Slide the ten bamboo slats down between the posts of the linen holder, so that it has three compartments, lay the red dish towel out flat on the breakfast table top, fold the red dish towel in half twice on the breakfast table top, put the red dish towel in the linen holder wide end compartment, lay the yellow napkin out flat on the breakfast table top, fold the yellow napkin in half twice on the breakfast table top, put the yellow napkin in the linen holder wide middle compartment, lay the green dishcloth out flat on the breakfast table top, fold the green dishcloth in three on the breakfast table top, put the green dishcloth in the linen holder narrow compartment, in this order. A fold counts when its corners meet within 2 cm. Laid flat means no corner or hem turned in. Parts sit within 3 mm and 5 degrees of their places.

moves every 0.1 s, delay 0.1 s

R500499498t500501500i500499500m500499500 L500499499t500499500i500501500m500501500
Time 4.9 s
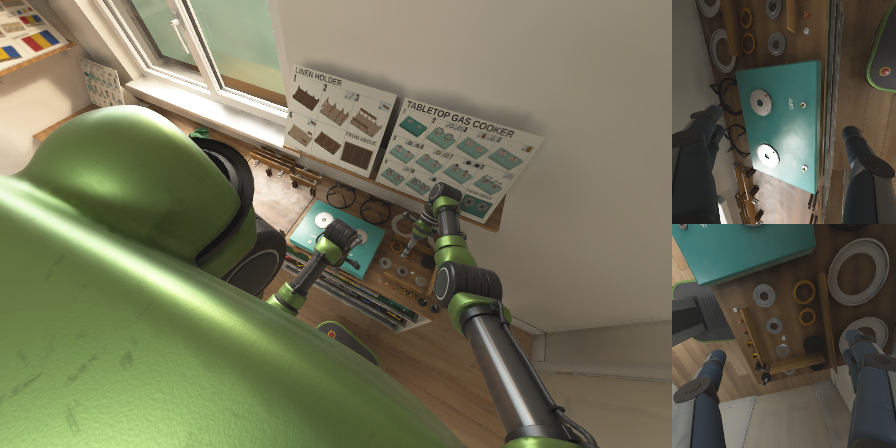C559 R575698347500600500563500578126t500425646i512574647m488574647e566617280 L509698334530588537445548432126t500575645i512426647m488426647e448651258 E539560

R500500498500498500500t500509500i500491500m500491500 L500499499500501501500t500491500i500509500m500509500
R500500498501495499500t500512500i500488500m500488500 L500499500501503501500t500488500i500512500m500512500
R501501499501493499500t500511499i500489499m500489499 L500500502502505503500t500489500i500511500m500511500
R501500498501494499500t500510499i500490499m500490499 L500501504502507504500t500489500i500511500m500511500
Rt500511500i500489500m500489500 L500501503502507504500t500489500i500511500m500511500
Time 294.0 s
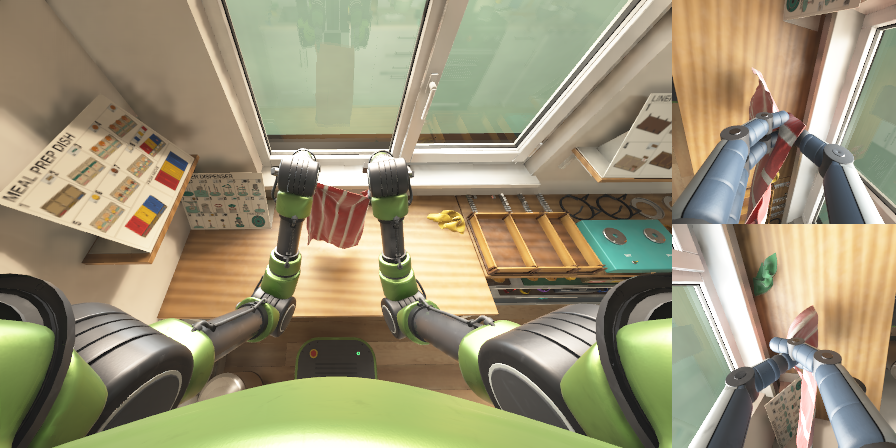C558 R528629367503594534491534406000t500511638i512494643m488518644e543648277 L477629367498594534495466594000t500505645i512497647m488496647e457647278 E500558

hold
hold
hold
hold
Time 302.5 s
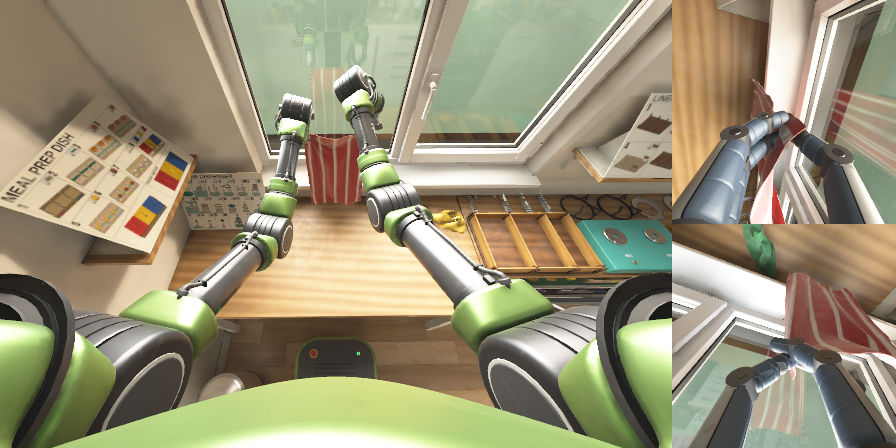C558 R525626431500594534409515460000t500511638i512494643m488517644e531603325 L469633431497594534494466594000t500505645i512497647m488496647e457619316 E500558

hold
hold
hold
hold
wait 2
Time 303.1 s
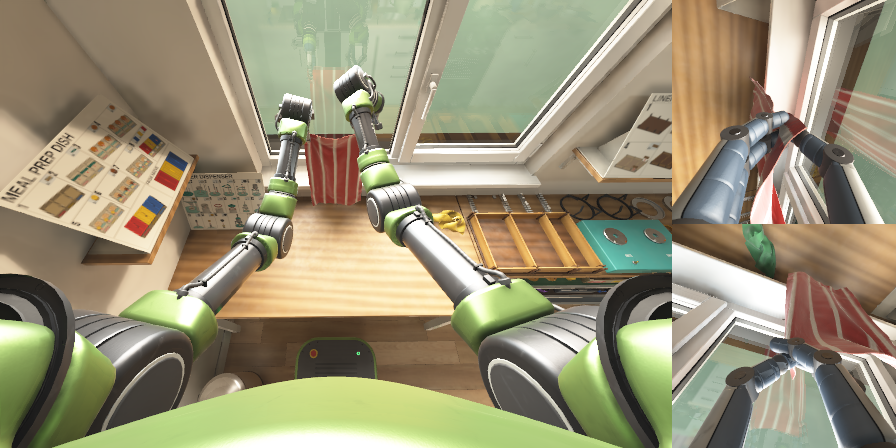C558 R525627431500594534409515460000t500511638i512494643m488517644e531603325 L469633431497594534494466594000t500505645i512497647m488496647e457619316 E500558

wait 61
R500503497 L500502497
R500508495 L500507496
R500516492 L500514493
R501521488 L500520491
R501528483 L500526485
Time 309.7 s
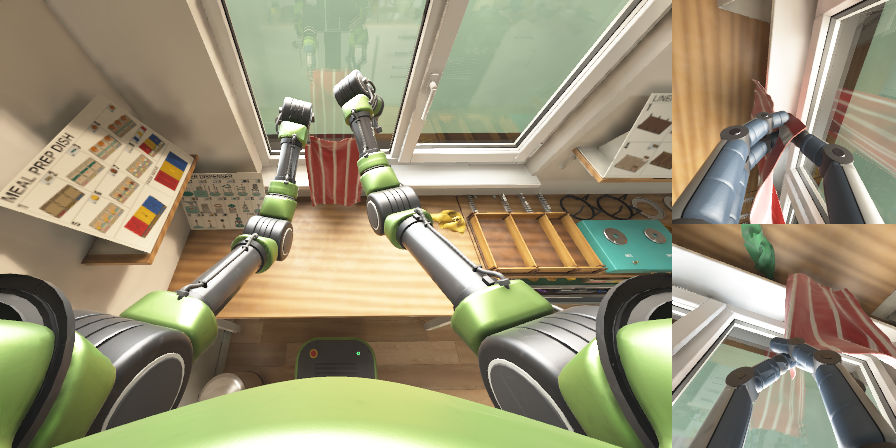C558 R525630430500594534409515460000t500511638i512494643m488517644e531604324 L469636430497594534494466594000t500505645i512497647m488496647e457621315 E500558

R502533478500501501500 L500530479
R503534473500502501500 L500533473501499500500
R503532469 L500532469
R502531465500503501500 L500531468502500500500
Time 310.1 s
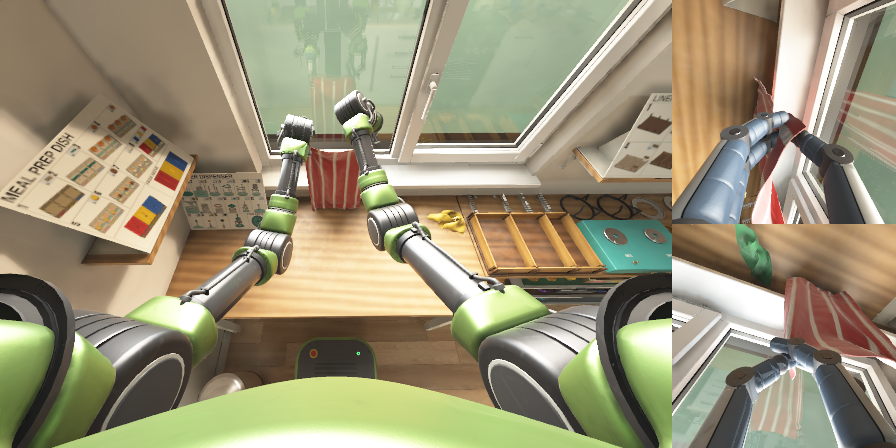C558 R526640424500594534409514461000t500511638i512494643m488517644e532613319 L469646424497594535494465594000t500505645i512497647m488496647e456627309 E500558

R500530464 L500529469
R499529464501503501500 L501528469502500500500
R498528465501503501500 L501528470
R499529466500503501500 L500528469
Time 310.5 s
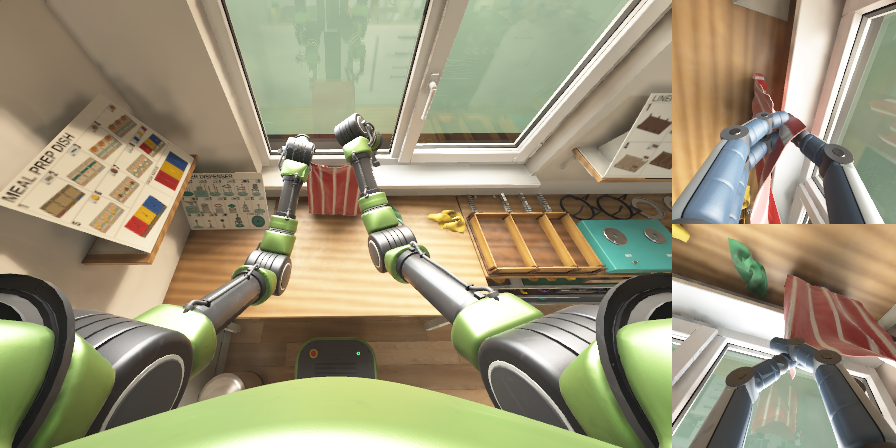C558 R526649414500594535408513464000t500511638i512494643m488517644e534625310 L469655415497593537494463593000t500505645i512497647m488496647e455636299 E500558

R500530467500503501500 L500528469501500500500
R500531468 L499529468502500500500
R500532468500502501500 L499529467
R499532467500503501500 L499529466502500500500
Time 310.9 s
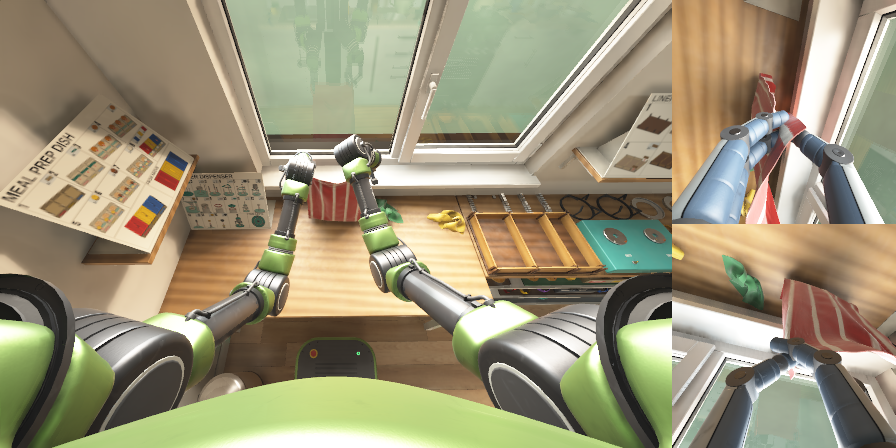C558 R525659404500594535407513467000t500511638i512494643m488517644e535634301 L469664405497592538494462592000t500505645i512497647m488496647e453643288 E500558

R499531466500503501500 L500529466
R500531465500503501500 L501528467501500500500
R501530464500503501500 L501527467502500500500
R501530465 L501527467
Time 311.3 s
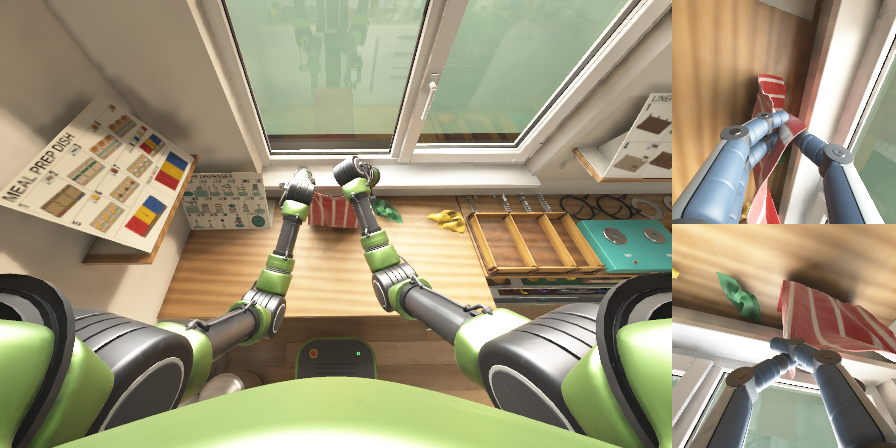C558 R525669393500594535405512470000t500511638i512494643m488517644e537641291 L469674395497592540494460592000t500505645i512497647m488496647e451648276 E500558

R501529467500503501500 L501526466502500500500
R501530467 L500527466
R501530466500503501500 L500528467502500501500
R501530466 L499529467
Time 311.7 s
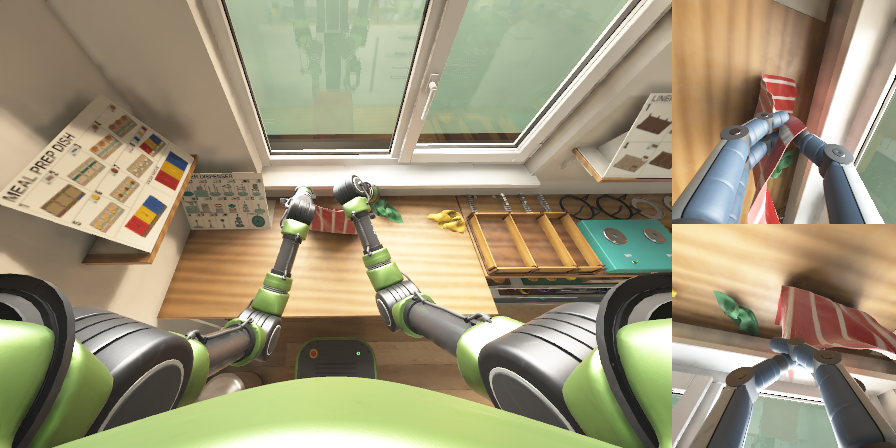C558 R525679383500594535404511472000t500511638i512494643m488517644e539646281 L469682385497591541494459591000t500505645i512497647m488496647e449652265 E500558

R502530467500503501500 L499529468502500501500
R503530467 L499528468502500500500
R502531467500503501500 L500528468
R500530466500503501500 L501528468502500500500
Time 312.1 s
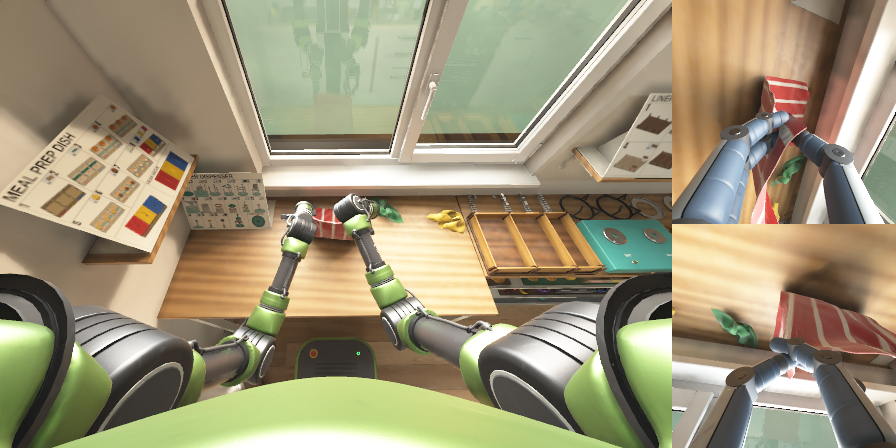C558 R526689373500594535404510475000t500511638i512494643m488517644e542650272 L469692376497590543494457590000t500505645i512497647m488496647e446654254 E500558

R498530466 L501527468502500500500
R499529465501503501500 L500528468
R499529465 L499528468502500500500
R501529465500503502500 L499529468
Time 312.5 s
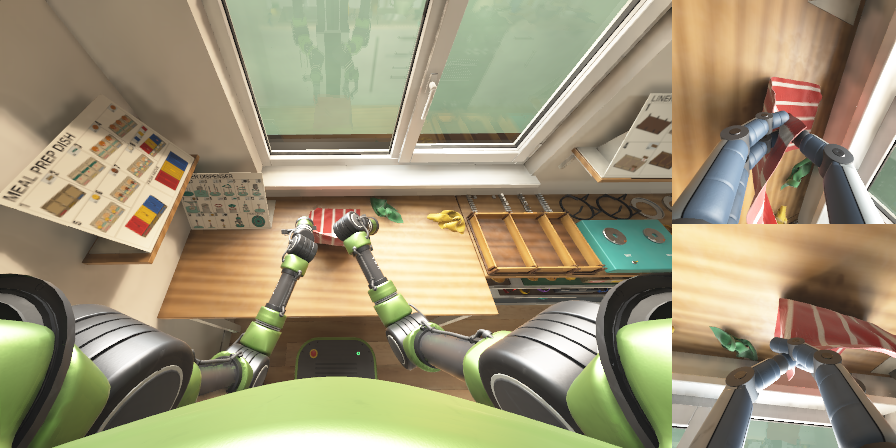C558 R526697364501593536403509478000t500511638i512494643m488517644e546652262 L469699367497589545494455589000t500505645i512497647m488496647e443654245 E500558

R501530465500503502500 L499528468502500500500
R501531465 L500527468
R501530465500502501500 L500527467502500500500
R500529466500502501500 L501527467
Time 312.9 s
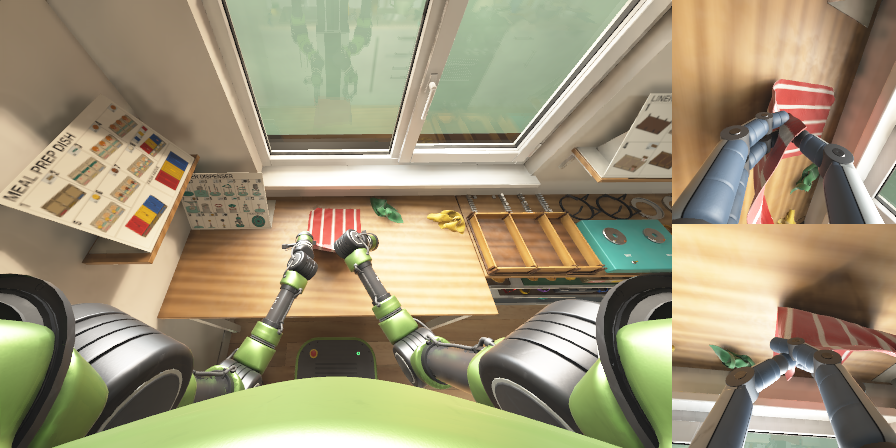C558 R526708352500593536402507481000t500511638i512494643m488517644e549654254 L469709356497589546494453588000t500505645i512497647m488496647e440654237 E500558

R500528466500503501500 L501528466502500500500
R500529466500503501500 L501527467
R500530466500503501500 L501528467502500500500
R499530467501503501500 L501528468
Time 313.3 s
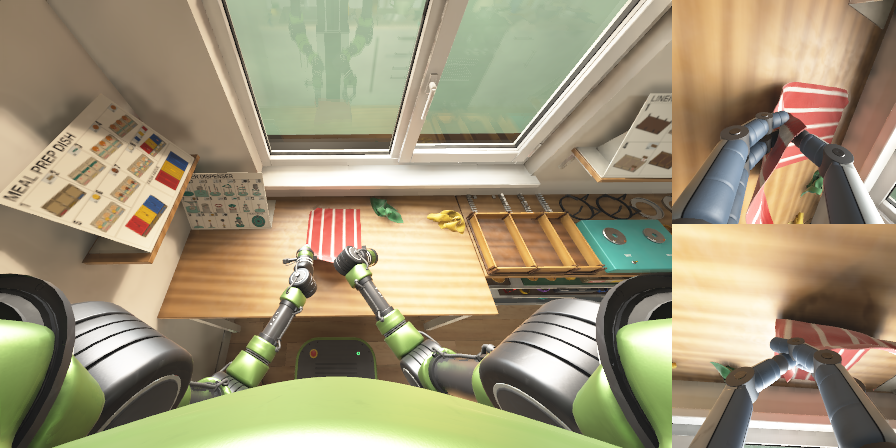C558 R526717342500593536402507484000t500511638i512494643m488517644e553654247 L469718346497588548494452587000t500505645i512497647m488496647e436653230 E500558

R500531468 L501530469502500500500
R501530467500502501500 L501530469
R502529466500502502500 L500529468502500500500
R501529466500503502500 L500528468
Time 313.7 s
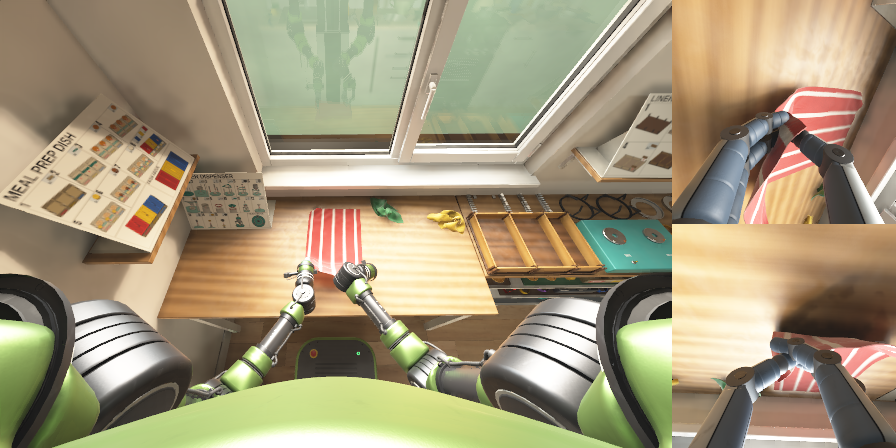C558 R526727332501593537401506486000t500511638i512494643m488517644e557654242 L470728337497587550494450587000t500505645i512497647m488496647e433652227 E500558

R501530466 L499527468502500500500
R500530466500503501500 L499528468
R500531466500503501500 L499527469502500500500
R499528469 L499525472
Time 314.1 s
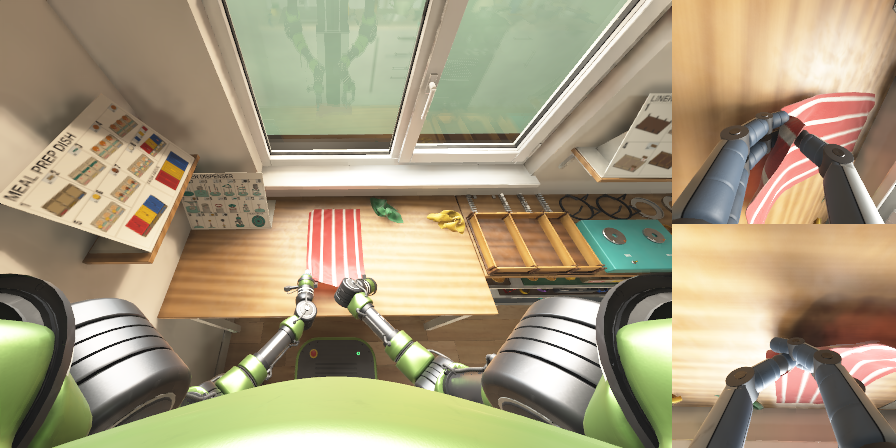C558 R526736321500593537401505489000t500511638i512494643m488517644e560654238 L469737327497586551494449586000t500505645i512497647m488496647e429651226 E500558

R500524473500502501500 L499522475
R500518478t500513490 L499518481501501501500
R501513484500501501500 L499514485
R500507490 L499509491
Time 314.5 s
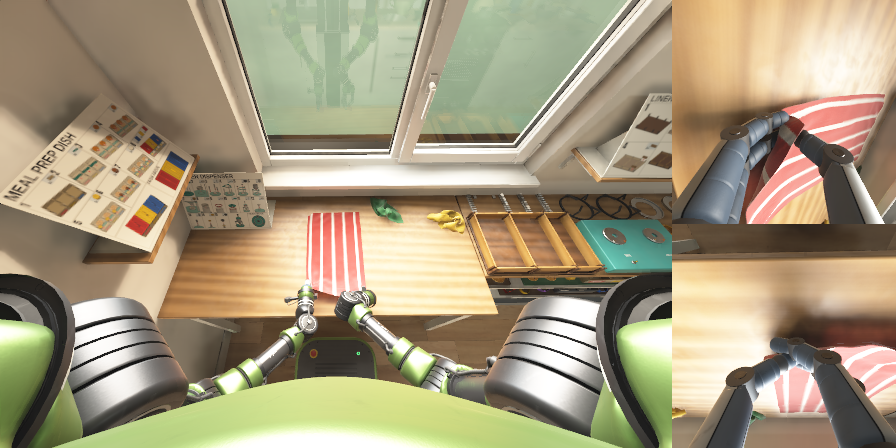C558 R526744313500593537400504492000t500511638i512494643m488517644e563654237 L469743320496585553494447585000t500505645i512497647m488496647e426651227 E500558

L500505495500500500500
hold
L500500499
hold
hold
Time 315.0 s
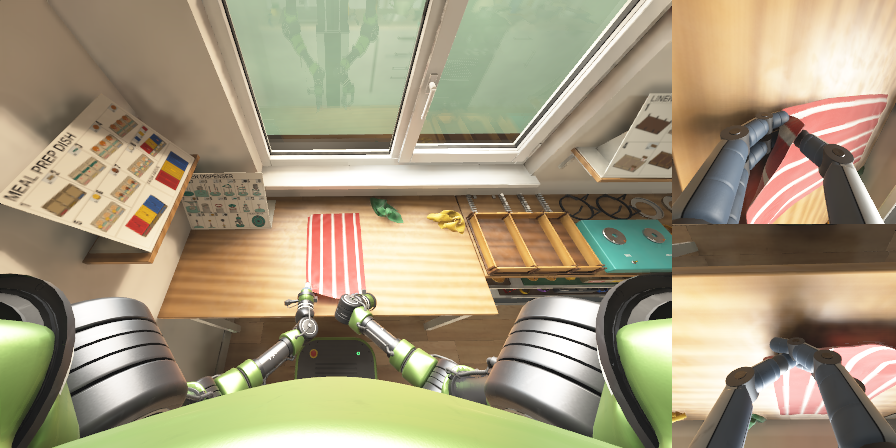C558 R526745311500593537400503492000t500511638i512494643m488517644e563654237 L469745318496585553494447585000t500505645i512497647m488496647e426651228 E500558

R501501497 L500501497
R501502494 L501502494
R502504490 L501505490
R502505488 L501507487
R502505488 L500507487
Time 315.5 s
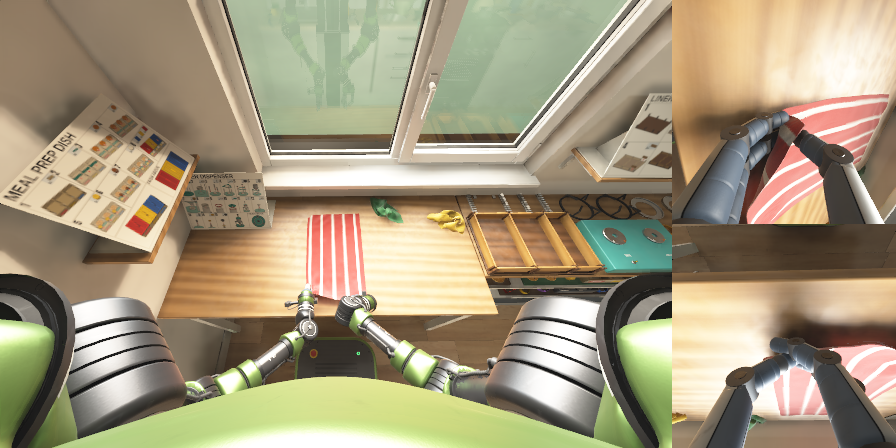C558 R526746310500593537400503492000t500511638i512494643m488517644e564653236 L469746316496585553494447585000t500505645i512497647m488496647e425651228 E500558

R502504491 L500505489
R501502494
L500501496
hold
